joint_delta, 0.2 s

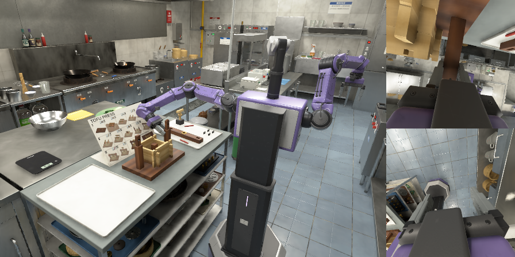R joints 153 -7 -29 77 49 -100 4, 529 -363 378, 0 0 -100, 0 -100 0, 94. L joints 141 79 -108 64 75 -138 6, -137 580 151, 0 -86 -51, 100 0 -1, 35. Torso joints 759. Base. Camera -1225 -269 805, 78 46 -42, 52 -86 2

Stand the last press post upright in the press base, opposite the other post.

R501499500501500500500500 L500503506498491507504490 B500500500
